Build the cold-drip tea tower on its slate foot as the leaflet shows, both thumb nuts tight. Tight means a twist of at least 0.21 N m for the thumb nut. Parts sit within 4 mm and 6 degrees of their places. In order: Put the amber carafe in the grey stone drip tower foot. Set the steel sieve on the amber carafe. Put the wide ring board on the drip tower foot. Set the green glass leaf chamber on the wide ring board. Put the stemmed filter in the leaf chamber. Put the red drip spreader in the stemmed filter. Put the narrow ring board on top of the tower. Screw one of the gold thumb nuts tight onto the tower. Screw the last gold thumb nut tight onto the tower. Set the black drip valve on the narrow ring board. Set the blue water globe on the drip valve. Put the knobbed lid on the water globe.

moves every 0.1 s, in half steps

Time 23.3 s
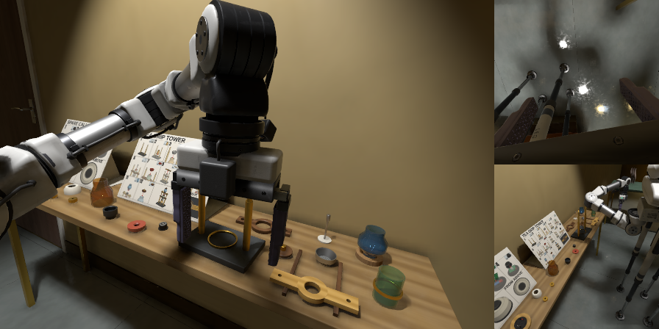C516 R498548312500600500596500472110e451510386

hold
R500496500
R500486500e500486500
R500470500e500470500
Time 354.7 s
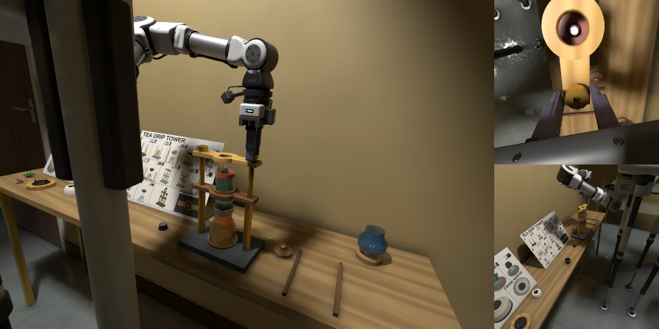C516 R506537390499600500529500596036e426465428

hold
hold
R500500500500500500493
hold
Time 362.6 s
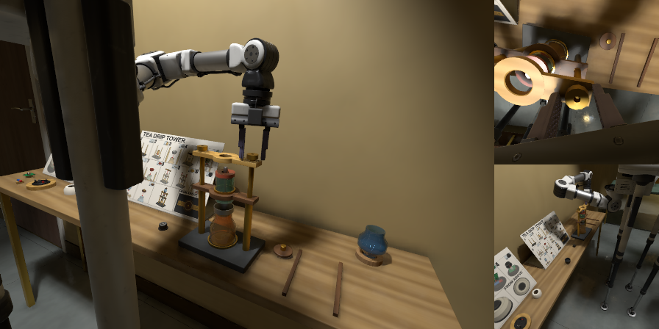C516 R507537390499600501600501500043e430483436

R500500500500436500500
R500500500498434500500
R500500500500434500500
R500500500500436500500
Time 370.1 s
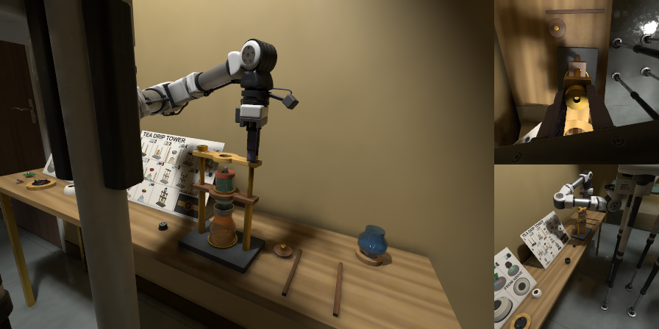C516 R507538389501600500475500403028e437506440

R500500500500508500500
hold
hold
R500500500500500500515
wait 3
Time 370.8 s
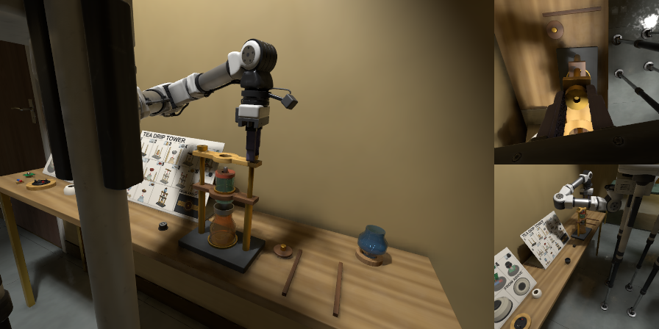C516 R507538389501600500471500404028e437506440

hold
hold
hold
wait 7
R500500500500486500500
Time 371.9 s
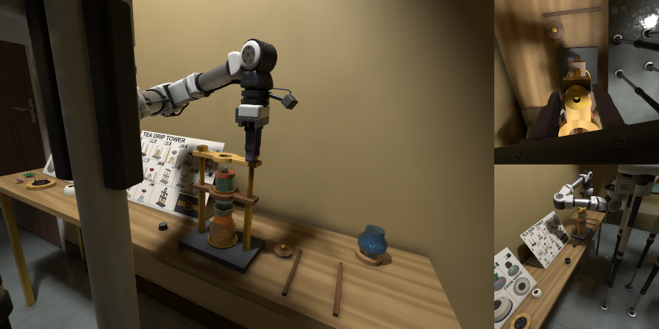C516 R507538389501600500471500404043e437506440

R500500500500462500500
R500500500500442500500
R500500500500436500500
R500500502500434500500
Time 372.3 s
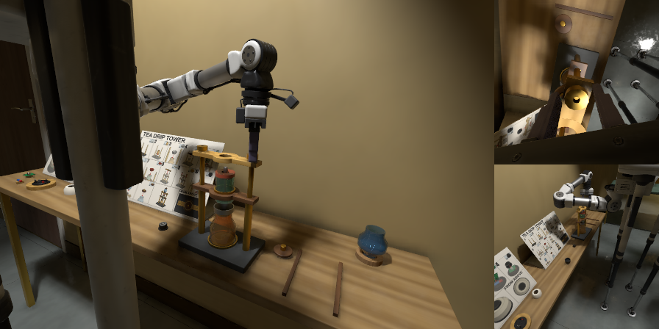C516 R507538389501600501506501400043e435502440

R500500500500434500500
R498500500500436500500
R498500500500436500500
R500500500500436500500
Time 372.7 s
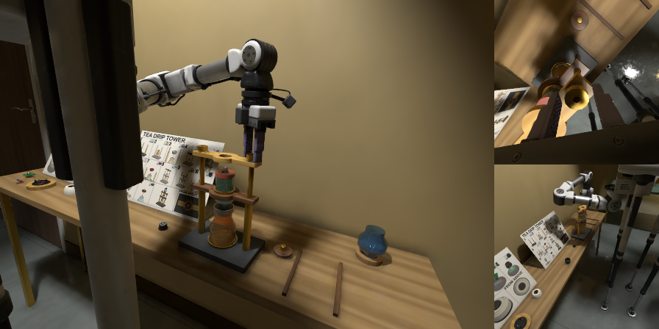C516 R507538389501600501550501413043e434497439

R500498500500436500500
R500498500500436500500
R500500502500434500500
R500500500500434500500
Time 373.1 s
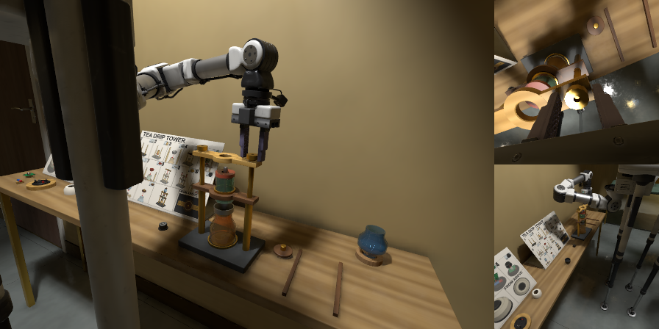C516 R507538389500600502583501445043e432491438

R500500500500436500500
R500500498500436500500
R498500500500436500500
R498500500500436498500
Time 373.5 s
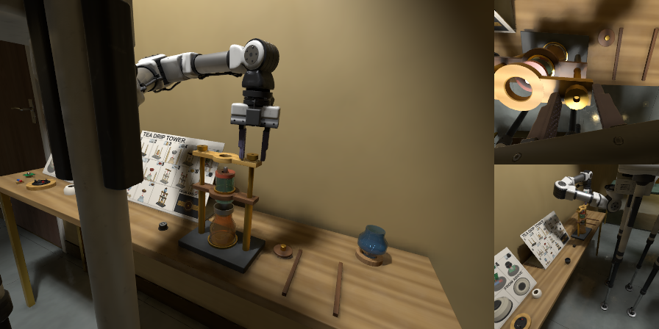C516 R507538389499600502599501488043e431485437

R500500500500436498500
R500500500500434500500
R500500500498434500500
R500500500500436500500
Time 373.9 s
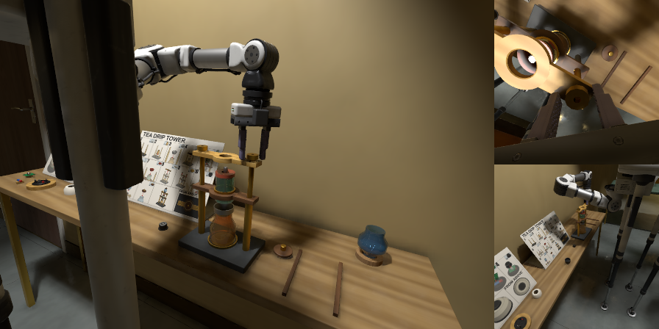C516 R507538390499600501594501534043e429479435

R500500500500436500500
R500500500500436500500
R500500500500436500500
R500500500500436500500
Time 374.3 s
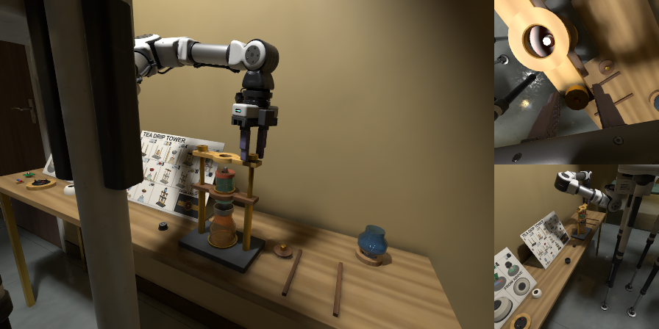C516 R506538390498600501569501573043e428473432

R500500500500434500500
R500500500500434500500
R500498500500450500500
R500500500500474500500
